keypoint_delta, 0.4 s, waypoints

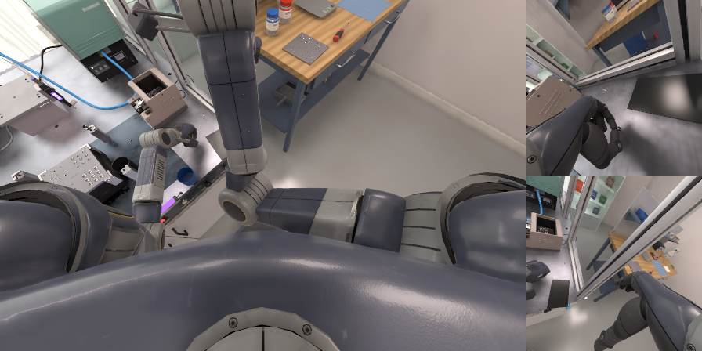R -59 299 335, 0 100 0, -2 0 100, 96, tips 15 -12 123, 21 106 124, 4 106 125, -13 107 122, -28 104 102. L -309 682 429, 0 100 6, -13 6 -99, 0, tips 18 -37 106, 20 -51 108, 7 -43 71, -9 -40 63, -21 -39 56. Camera 702, 0 93 36, 100 0 0

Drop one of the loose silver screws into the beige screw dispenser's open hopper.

R500500500500500500500500500 L469436533494501511491497519t501497498i500502499m500500497r499499498l500499499
